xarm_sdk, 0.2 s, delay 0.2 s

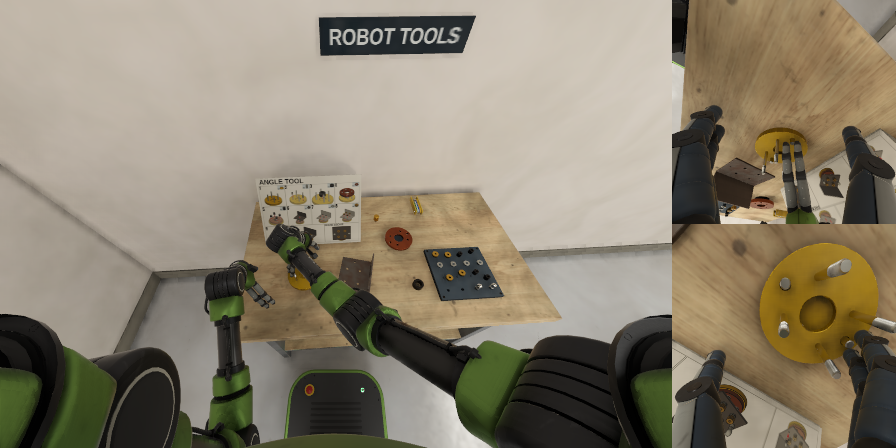R 563 129 38, 0 0 -100, -76 65 0, 126, tips 0 -75 146, 12 81 143, -12 74 147. L 427 263 97, 13 -22 -97, 86 50 0, 126, tips 0 75 145, 12 -74 147, -12 -74 147. Base. Head 0 52. Camera 109 2 846, 62 0 -79, 0 -100 0
right.set_servo_cartesian([563.3, 129.4, 37.6, 179.7, -0.1, -130.5])
right.set_gripper_position(850)
right.move_thumb(0.0, -75.2, 145.7)
right.move_index(11.5, 80.7, 142.7)
right.move_middle(-11.5, 73.6, 146.6)
left.set_servo_cartesian([427.1, 262.6, 97.1, 180.0, 15.1, 120.3])
left.set_gripper_position(850)
left.move_thumb(0.0, 75.2, 145.4)
left.move_index(11.5, -74.1, 146.5)
left.move_middle(-11.5, -74.1, 146.5)
base.move(0.0, 0.0, 0.0)
head.move(0.0, 51.6)

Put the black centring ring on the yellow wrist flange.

right.set_servo_cartesian([557.9, 112.3, 98.2, 179.9, -0.2, -130.1])
right.move_thumb(0.0, -75.6, 145.1)
right.move_index(11.5, 80.8, 142.6)
right.move_middle(-11.5, 74.0, 145.9)
left.set_servo_cartesian([427.0, 262.7, 97.2, 179.9, 15.1, 120.3])
